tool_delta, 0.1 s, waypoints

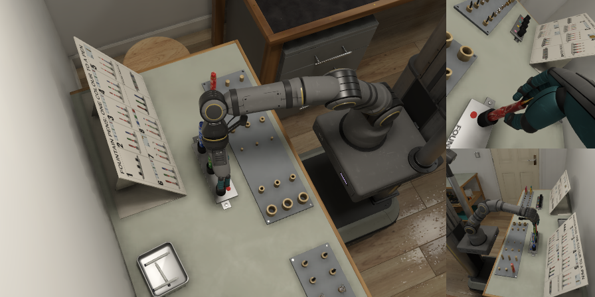R 34 1185 480, 0 100 0, 14 0 -99, 21, tips 13 23 104, 18 57 105, 3 57 105. Base. Camera 2148, 3 90 43, 100 -3 0

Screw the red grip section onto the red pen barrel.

R499500500499500500501t500500500i500500500m500499500 B500501500
